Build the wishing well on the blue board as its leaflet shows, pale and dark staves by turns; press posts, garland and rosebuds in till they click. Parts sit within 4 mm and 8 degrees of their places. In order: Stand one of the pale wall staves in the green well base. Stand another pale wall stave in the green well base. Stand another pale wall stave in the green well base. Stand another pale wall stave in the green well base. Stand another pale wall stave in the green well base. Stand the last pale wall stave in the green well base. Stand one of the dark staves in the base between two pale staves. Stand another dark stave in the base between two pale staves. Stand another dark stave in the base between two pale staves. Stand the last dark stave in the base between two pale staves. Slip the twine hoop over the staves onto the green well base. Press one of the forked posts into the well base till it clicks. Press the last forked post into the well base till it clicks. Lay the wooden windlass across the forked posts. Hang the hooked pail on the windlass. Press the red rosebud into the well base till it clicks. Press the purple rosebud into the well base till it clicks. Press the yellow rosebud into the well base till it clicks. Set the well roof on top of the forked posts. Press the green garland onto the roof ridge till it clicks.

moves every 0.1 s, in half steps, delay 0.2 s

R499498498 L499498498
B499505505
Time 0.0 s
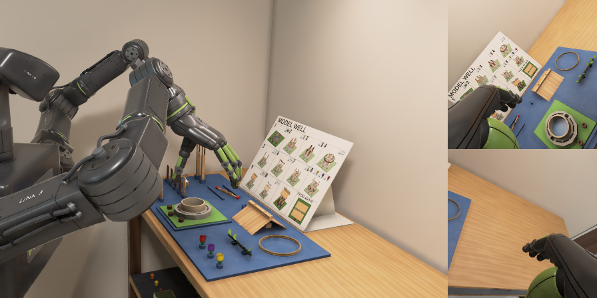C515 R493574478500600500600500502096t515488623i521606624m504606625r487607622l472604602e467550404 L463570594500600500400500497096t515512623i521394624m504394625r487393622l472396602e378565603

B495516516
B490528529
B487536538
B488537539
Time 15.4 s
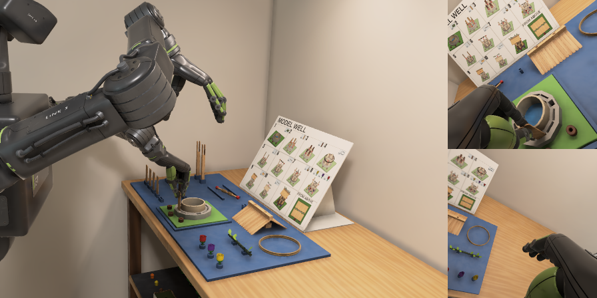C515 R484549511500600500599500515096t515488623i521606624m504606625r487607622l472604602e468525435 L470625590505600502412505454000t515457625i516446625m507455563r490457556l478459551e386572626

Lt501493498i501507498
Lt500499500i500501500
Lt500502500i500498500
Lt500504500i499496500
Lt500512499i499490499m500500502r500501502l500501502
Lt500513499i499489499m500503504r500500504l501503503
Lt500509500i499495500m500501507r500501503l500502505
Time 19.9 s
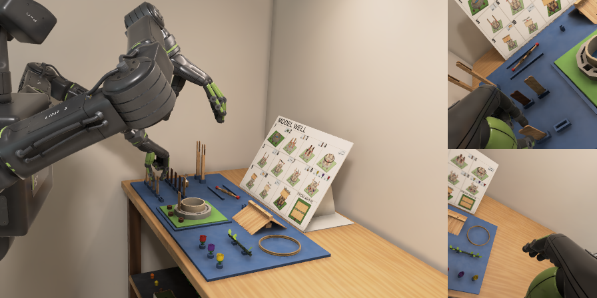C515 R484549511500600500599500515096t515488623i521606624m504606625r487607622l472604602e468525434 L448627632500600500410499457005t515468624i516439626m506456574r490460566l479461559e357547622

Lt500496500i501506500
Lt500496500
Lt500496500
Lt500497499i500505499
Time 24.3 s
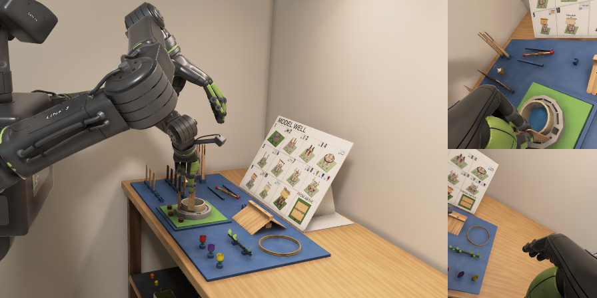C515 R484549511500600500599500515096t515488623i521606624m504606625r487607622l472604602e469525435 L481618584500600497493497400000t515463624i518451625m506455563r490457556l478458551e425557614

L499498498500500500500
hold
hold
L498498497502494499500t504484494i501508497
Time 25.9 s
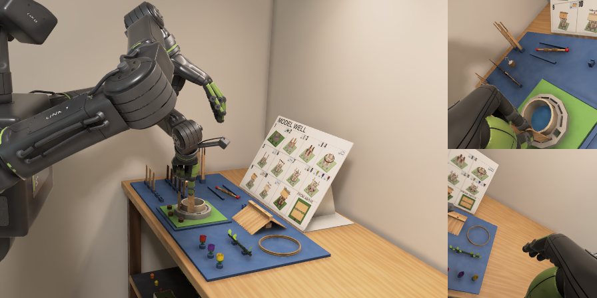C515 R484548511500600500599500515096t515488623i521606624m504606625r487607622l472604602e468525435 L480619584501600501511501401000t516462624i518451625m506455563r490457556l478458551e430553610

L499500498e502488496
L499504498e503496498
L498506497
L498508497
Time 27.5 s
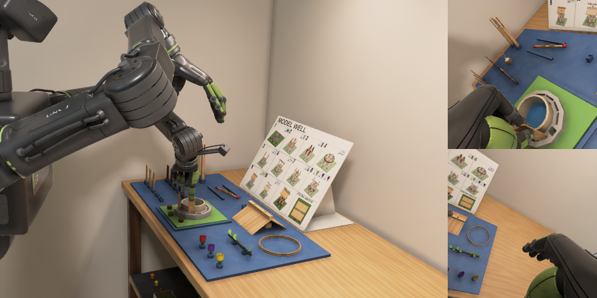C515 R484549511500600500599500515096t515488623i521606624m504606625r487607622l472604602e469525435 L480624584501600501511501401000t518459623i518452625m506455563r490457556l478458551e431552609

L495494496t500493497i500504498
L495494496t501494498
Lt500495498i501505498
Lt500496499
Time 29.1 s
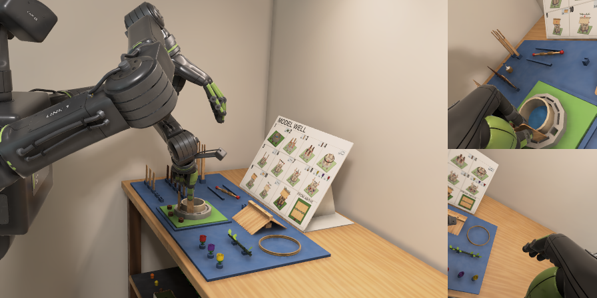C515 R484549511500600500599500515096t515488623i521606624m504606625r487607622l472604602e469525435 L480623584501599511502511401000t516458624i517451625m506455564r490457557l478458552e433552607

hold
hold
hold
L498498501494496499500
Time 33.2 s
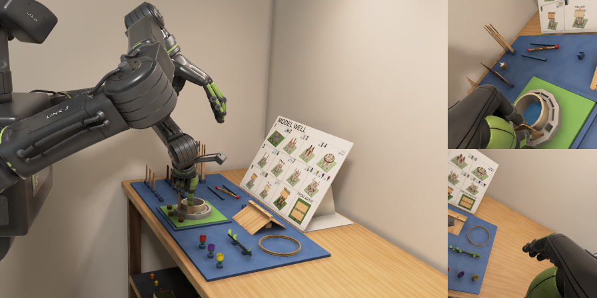C515 R484549511500600500599500515096t515488623i521606624m504606625r487607622l472604602e469525435 L480628584501600507502507400000t516458624i517451625m506455564r490458557l478458552e433554608

Lt499500500i500499500
Lt500502500i500498501
Lt500504500i499496501
Lt500510500i497484502m500501503r500500502l500500501
Lt500514500i498484500m500501506l501501504
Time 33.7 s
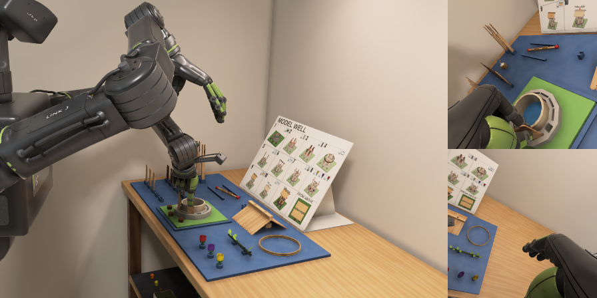C515 R484549511500600500599500515096t515488623i521606624m504606625r487607622l472604602e469525435 L480628584501600507502507400000t515460624i517450625m506455564r490458557l478458552e433554608

Lt500508500m500501507r500502506l500501503
Lt500502500i500495498m500500506l501502505
Lm500501503r500500503
Lm500500502r500500502l501501503
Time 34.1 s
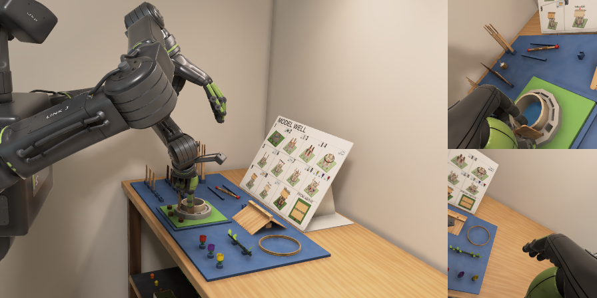C515 R484549511500600500599500515096t515488623i521606624m504606625r487607622l472604602e469525435 L480628584501600507502507400010t515472624i515436625m506456570r490459562l478460555e433554608

Lm500500502r500500502
Ll500500501
Lr500500502l500500501
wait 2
L498490497
L498480497t500501500
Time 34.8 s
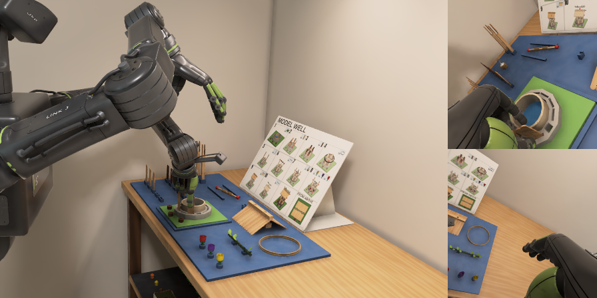C515 R484549511500600500599500515096t515488623i521606624m504606625r487607622l472604602e469525435 L480628584501600507502507400009t515471624i515435625m506457574r490459566l479461560e433554608

L499468498
L498458501
L490452514498508501500
L478456529498518501500
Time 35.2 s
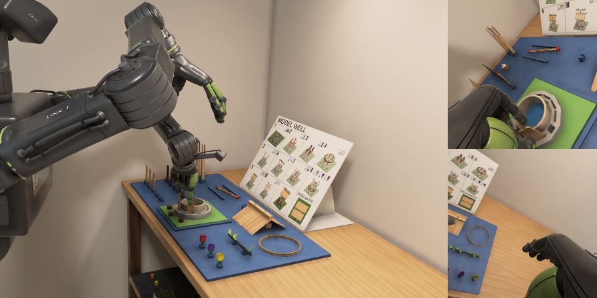C515 R484549511500600500599500515096t515488623i521606624m504606625r487607622l472604602e469525435 L480624584501600507501507400010t515471624i515435625m506457574r490459566l479461560e432552608

L469472541500524500500e438484540
L466490551500528500500e426494543
L465498553498530501500
L464498552498530501500
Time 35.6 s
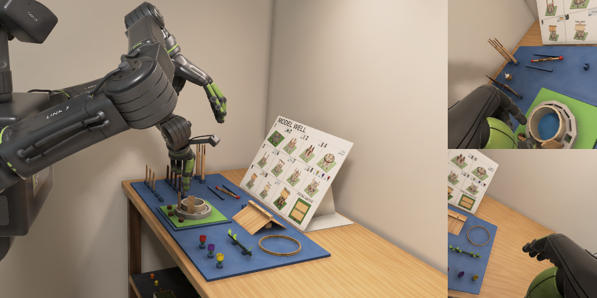C515 R484549511500600500599500515096t515488623i521606624m504606625r487607622l472604602e469525435 L477616588502600506493506400010t515472624i515435625m506457574r490459566l479461560e422548615

L464496552498530501500
L464498552501532502500
L466498551501530502500
L466496551498530501500
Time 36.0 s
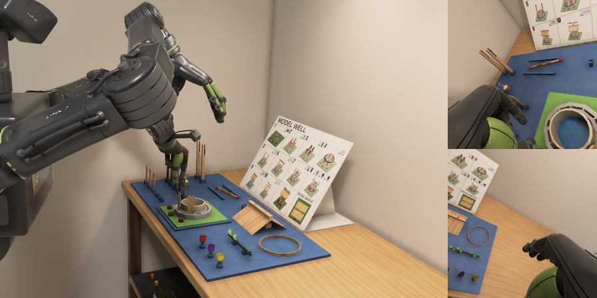C515 R484549511500600500599500515096t515488623i521606624m504606625r487607622l472604602e469525435 L469616601502600504468504405010t515472624i515435625m506457574r490459566l479461560e402551624

L464496552498532501500
L464498552500530500500
L464498554500530500500
L466498555498530501500
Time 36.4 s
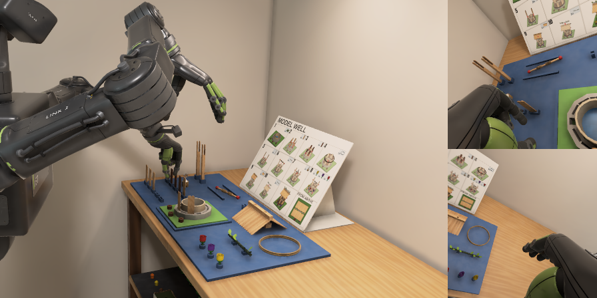C515 R484549511500600500599500515096t515488623i521606624m504606625r487607622l472604602e469525434 L461616613501600503446503416010t515472624i515435625m506457574r490459566l479461560e379559627

L465498553498530501500
L465498553500532500500e430540476
L465496553500532500500e442538476
L466498551498532501500
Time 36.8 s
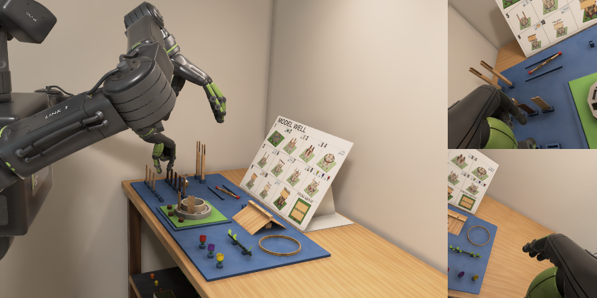C515 R484549511500600500599500515096t515488623i521606624m504606625r487607622l472604602e469525434 L454616625501600501429501430010t515472624i515435625m506457574r490459566l479461560e360568624

L467502548499530503500
L470508546501526502500
L477524531500518500500
L486536516500510500500
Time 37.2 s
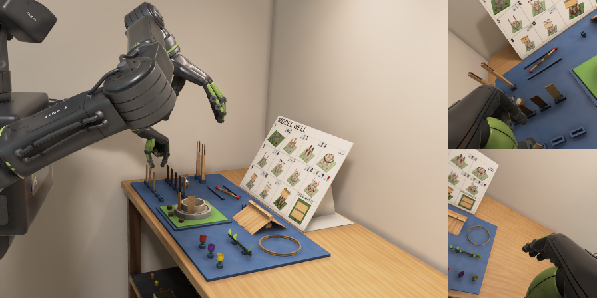C515 R484549511500600500599500515096t515488623i521606624m504606625r487607622l472604602e469525434 L447616637500600500414500449010t515472624i515435625m506457574r490459566l479461560e350573620

L493536504e495508496
L497532499
L501520497
L498512497
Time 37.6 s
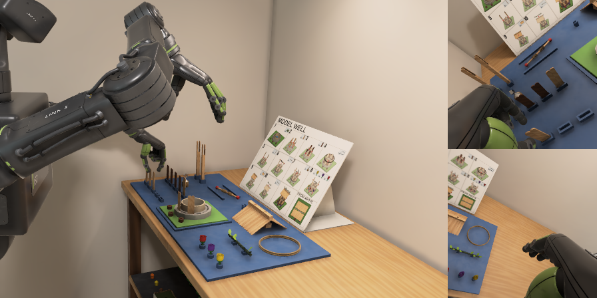C515 R484549511500600500599500515096t515488623i521606624m504606625r487607622l472604602e469525434 L443624642500600500410499457010t515472624i515435625m506457574r490459566l479461560e347575618

hold
hold
L499498498
hold
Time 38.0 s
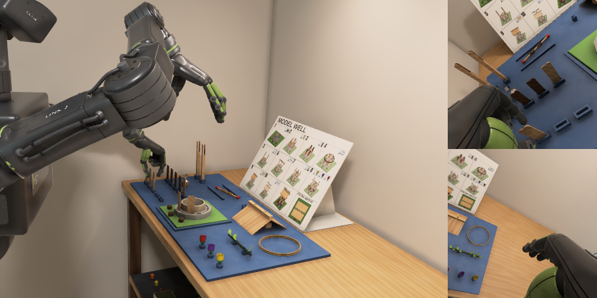C515 R484549511500600500599500515096t515488623i521606624m504606625r487607622l472604602e469525434 L443627642500600500410500457010t515472624i515435625m506457574r490459566l479461560e347575618

Lt499495500i500505500
hold
Lt500495500i501506500
Lt500496500i500506500
Lt500496500i500505500
Lt500496500i500506500
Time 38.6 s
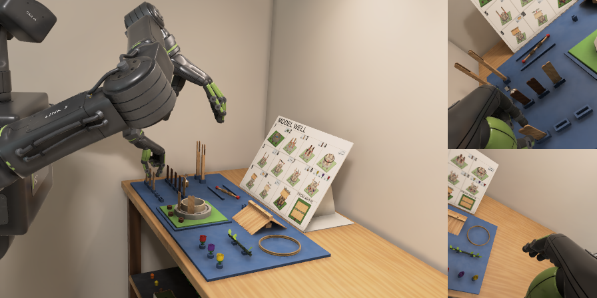C515 R484549511500600500599500515096t515488623i521606624m504606625r487607622l472604602e469525434 L443627642500600500410500457003t515467624i516440626m506457574r490459566l479461560e347575618

Lt500496500i501506500
Lt500496500
Lt500495500
Lt501496499i501504499r500500499
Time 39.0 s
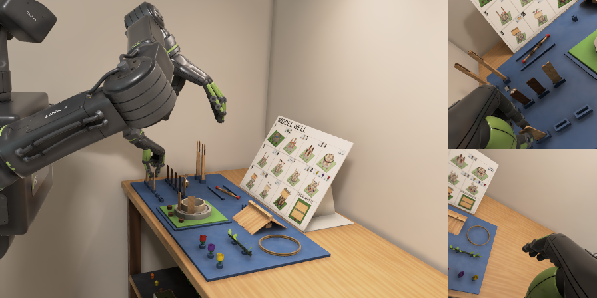C515 R484549511500600500599500515096t515488623i521606624m504606625r487607622l472604602e469525434 L443627642500600500410500457000t515462624i516446626m506457574r490459566l479461560e347575618

Lt501494497i501507498m500500497r500500497l500500498
Ll501500497
Lm500500497r500500497
Li500505498m500500497r500500497l501500497
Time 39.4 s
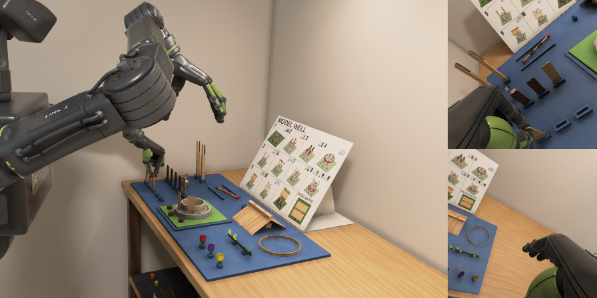C515 R484549511500600500599500515096t515488623i521606624m504606625r487607622l472604602e469525434 L443627642500600500410500457000t515462625i517449626m506457573r490459565l479461559e347575618

hold
Lm500500497r500500497
L501496497i501505498m500500497r500499498l500499499
hold
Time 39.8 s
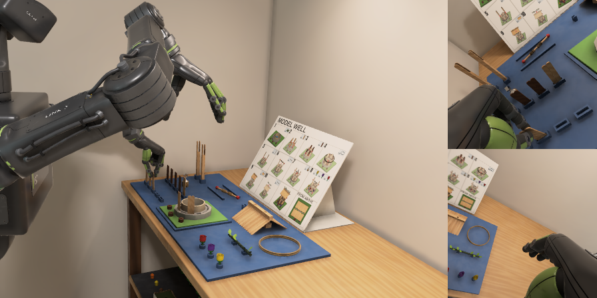C515 R484549511500600500599500515096t515488623i521606624m504606625r487607622l472604602e469525434 L443627642500600500410500457000t515462624i517449625m506456569r490460561l479461555e347575618

hold
hold
L498488497
L498480497
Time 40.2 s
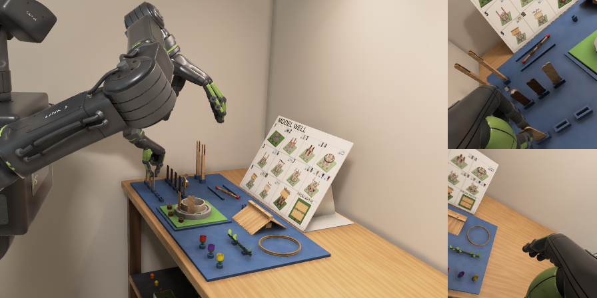C515 R484549511500600500599500515096t515488623i521606624m504606625r487607622l472604602e469525434 L444627642500600500410500457000t515462624i517449625m506456567r490459560l479460554e347575619

L498468497
L500460496500502500500
L504454488500508500500
L512454478500514500500e510500505
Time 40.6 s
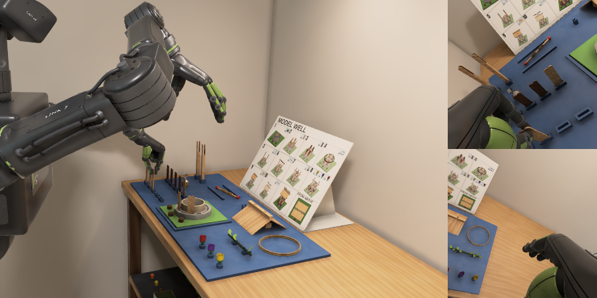C515 R484549511500600500599500515096t515488623i521606624m504606625r487607622l472604602e469525434 L444623642500600500410500457000t515462624i517449625m506456566r490459560l479460554e347575618

L522468467500522500500e517500508
L528486458500528500500
L530496454499530498500
L529498453499530498500
